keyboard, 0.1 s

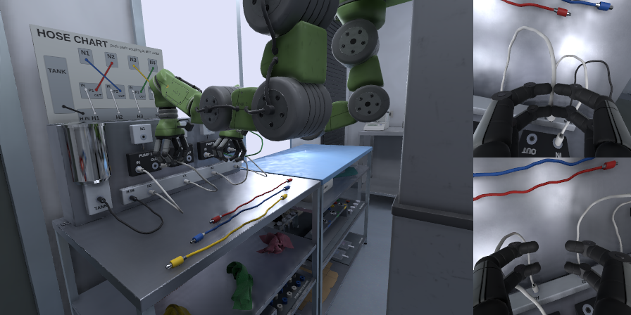R -41 182 907, -16 98 -10, -76 -19 -62, 36, tips 18 -26 131, 18 26 131, -18 26 131, -18 -26 131. L -215 152 760, 0 100 0, -46 0 -89, 1, tips 19 9 131, 18 -8 131, -18 -6 129, -18 6 128. Base. Camera 1163, -1 18 98, 100 5 0

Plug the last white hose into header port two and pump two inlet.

R> d25 r3 i2 e4 L> d9 f1 w19 e3 x1
